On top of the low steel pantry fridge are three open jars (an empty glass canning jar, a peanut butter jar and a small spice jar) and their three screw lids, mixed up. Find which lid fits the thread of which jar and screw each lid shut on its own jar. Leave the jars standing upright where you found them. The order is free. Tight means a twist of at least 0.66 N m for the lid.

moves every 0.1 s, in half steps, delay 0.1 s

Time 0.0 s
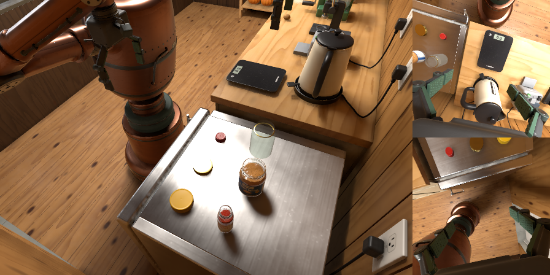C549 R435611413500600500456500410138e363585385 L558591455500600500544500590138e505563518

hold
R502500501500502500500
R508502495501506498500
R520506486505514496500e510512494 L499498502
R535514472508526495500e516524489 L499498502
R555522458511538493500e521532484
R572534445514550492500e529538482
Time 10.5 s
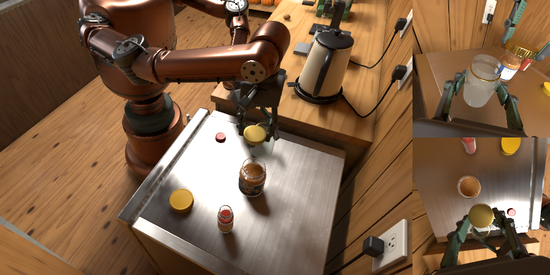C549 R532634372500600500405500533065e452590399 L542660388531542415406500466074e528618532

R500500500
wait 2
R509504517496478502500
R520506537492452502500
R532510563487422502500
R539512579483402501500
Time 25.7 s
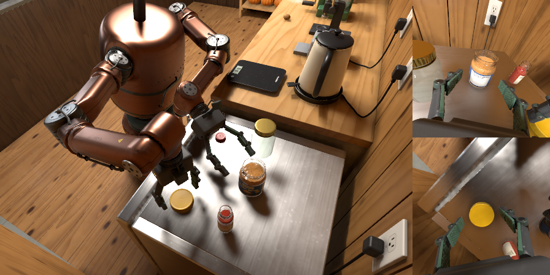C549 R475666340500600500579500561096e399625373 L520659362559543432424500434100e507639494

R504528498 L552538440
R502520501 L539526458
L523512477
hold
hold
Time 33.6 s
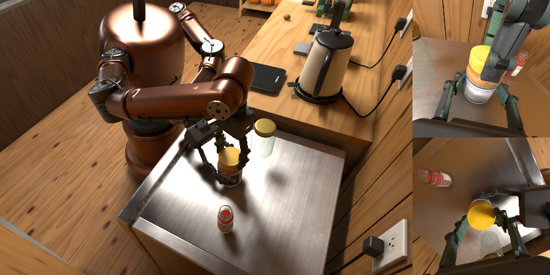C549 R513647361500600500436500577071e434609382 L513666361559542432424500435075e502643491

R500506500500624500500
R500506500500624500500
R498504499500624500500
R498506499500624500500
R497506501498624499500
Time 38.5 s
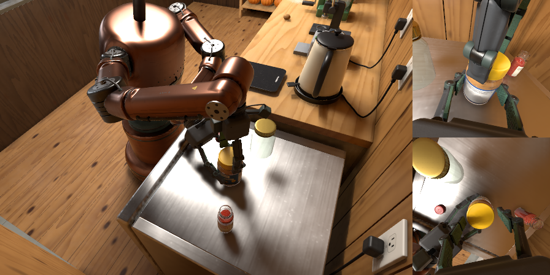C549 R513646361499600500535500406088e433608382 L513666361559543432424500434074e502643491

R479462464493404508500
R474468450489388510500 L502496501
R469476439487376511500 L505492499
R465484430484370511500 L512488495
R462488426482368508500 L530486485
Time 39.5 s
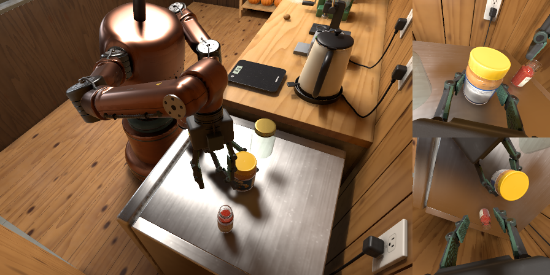C549 R501640337509597478593500537069e422605380 L524665355559543432425500434074e497642489

R469510442472376476500 L530502485
R470508445477384472500 L518504492
R475506452481402473500
R479502462487422476500
R488500477493452484500
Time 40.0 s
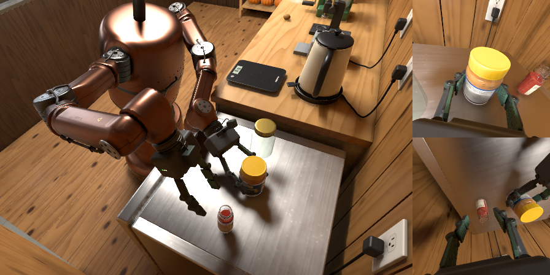C549 R496642326541589482539501592069e398611376 L530666352559543432425500434074e492643487

R495500488496474491500 L501502503500500500523
hold
hold
R499498502
hold
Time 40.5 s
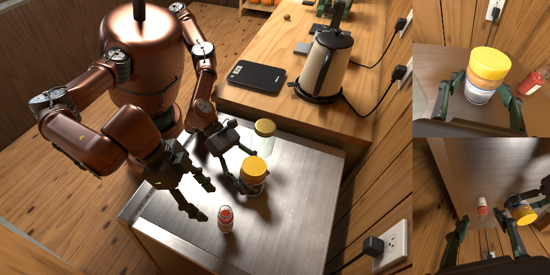C549 R495643323549586487524501597069e394613376 L530667352559543432424500434091e492643487

L500498500
hold
R499498502
L499498502
hold
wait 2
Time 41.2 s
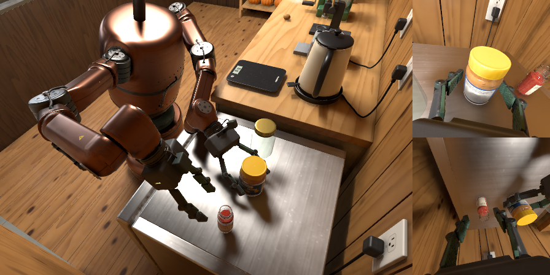C549 R494643323549586487524501597069e393613376 L530667352559543432425500434097e491643486

R509508501502500501500e506498501 L489492514
R519522500503498499500e515500498 L476482528
R533540499503496499500 L457470549
R543554495501494498500 L446460563
R546566493500494500500 L428454571500504500500
R547572491500496500492 L414454570500506500468
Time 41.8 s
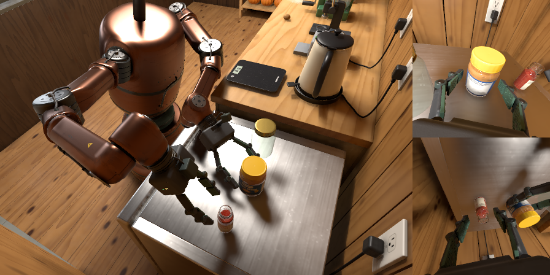C549 R499648323549587489522500598069e397614376 L524663358559542432424500435097e501642491

R544568493 L396460557500510500500
R535560495 L381468543500514500500
R525546496 L367476528500516500500
R515532498 L360480519500518500500
R510518499 L361484515500520500500
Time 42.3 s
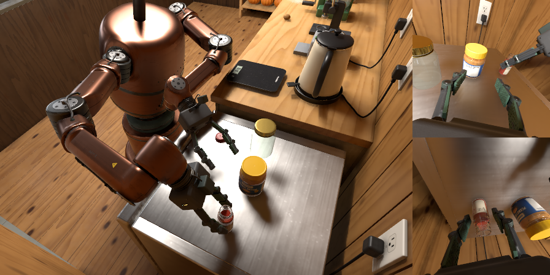C549 R507661321549587490520499598061e403619374 L504656368554542427420500440077e509640495

L370484516500520500500
L390488513500516500500e481486489
L414492512500512500500e483488490
L445496507500508500500
hold
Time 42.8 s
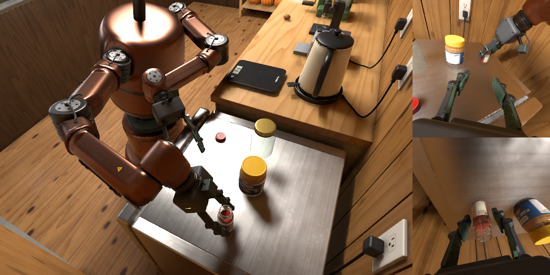C549 R508663321549587490520500598061e404620374 L480654371545542421413500450065e505638493

hold
R501498503500500500469
hold
hold
hold
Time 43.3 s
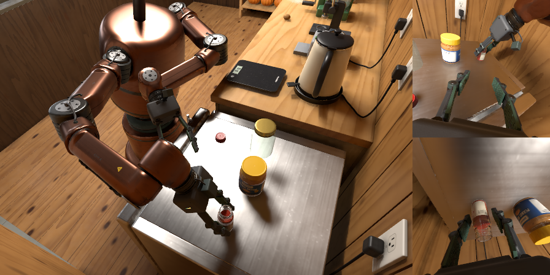C549 R508663321549587490520500598056e404620374 L477654371544542420412500452065e504637492

R499498502
hold
hold
hold
hold
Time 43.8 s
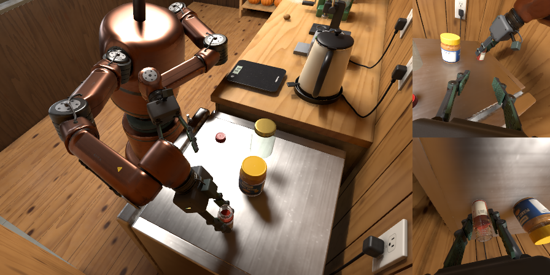C549 R508663321549587490520500598041e404620374 L477654371544542420412500452065e504637492

hold
R497492505
R490486513
R480482530
R468480551
R454484573
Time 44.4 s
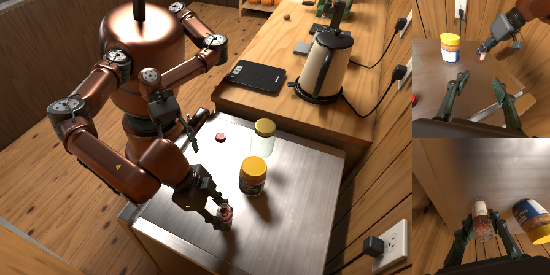C549 R507662322549587490520500598041e402619374 L477654371544542420412500452065e504638492

R444488586
R438494593
R438496593
R444502586502498501500
R453506572
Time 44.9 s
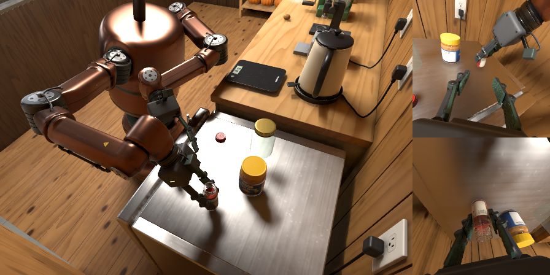C549 R497661337549586489521501598041e384614378 L477654371544542420412500452065e504637492

R467512552
R478514533
R489512519
R495510509
hold
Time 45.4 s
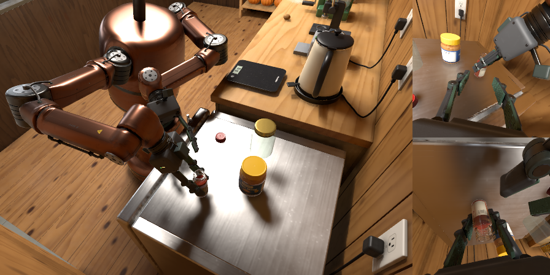C549 R490663348549587490520500598041e375611381 L477654371544542420412500452065e504638492

R499502502500500500523
hold
hold
hold
hold
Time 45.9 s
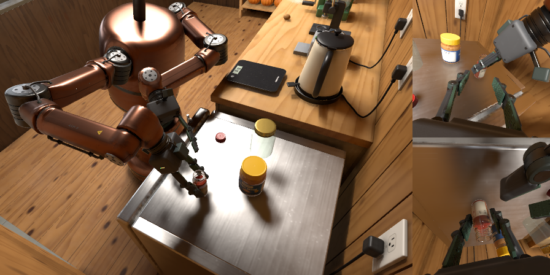C549 R490664348549587490520500598055e375611381 L477654371544542420412500452065e504637492

hold
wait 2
R499480502501500505500
R498458503502500513500
R498428503504500521500
R497408505504500528500
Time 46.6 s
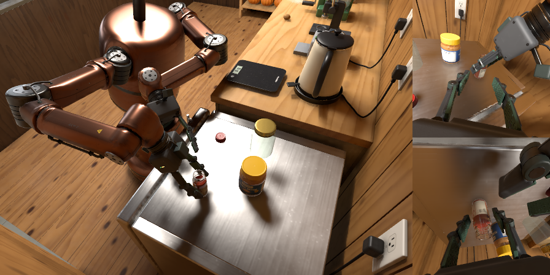C549 R490662348547588491520500598064e376611381 L477654371544542420412500452065e504637492

R499396509506500534500e597498478
R501394517506498536500e612486483
R509412540507490539500e621482488
R518436567505482543500
R532470596503474541500
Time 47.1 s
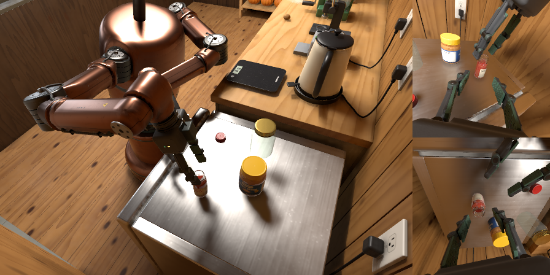C549 R489643350528596495518499598064e394610377 L477654371544542420412500452065e504637492

R541498615502470540500
R544524626500468531500
R544542629499470521500
R543556628499472513500
R543564628500472507500
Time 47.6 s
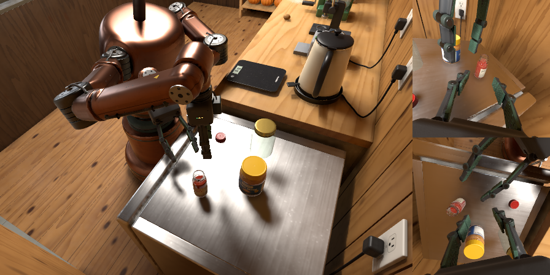C549 R497643371505600500499500600064e414609377 L477654371544542420412500452065e504637492

R541568627501472505500e543516502
R539566623501474503500e545516503
R530560606501478503500e540512503
R523548586501484503500
R513532552502490501500
